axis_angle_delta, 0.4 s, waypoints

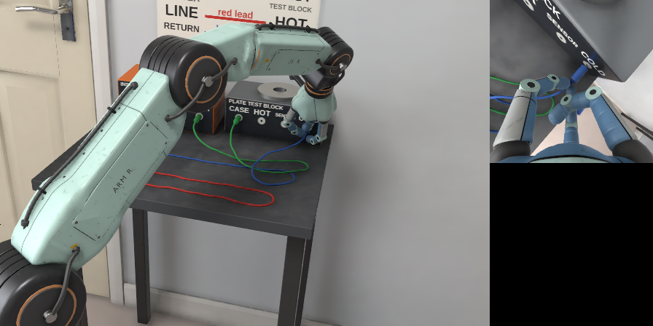R 688 -126 853, 40 22 -89, 50 -87 0, 14, tips 0 -11 140, -18 -10 95, -11 6 146. Camera -393 -497 1366, 80 38 -47, 46 -89 6

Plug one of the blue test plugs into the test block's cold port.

position: 0.0 0.1 0.0; rotation: -0.01 -0.09 -1.00 0.6; gripper: 0.0; thumb: 0.0 0.6 -0.4; index: 0.0 0.0 0.1; middle: 1.7 -1.0 -0.9
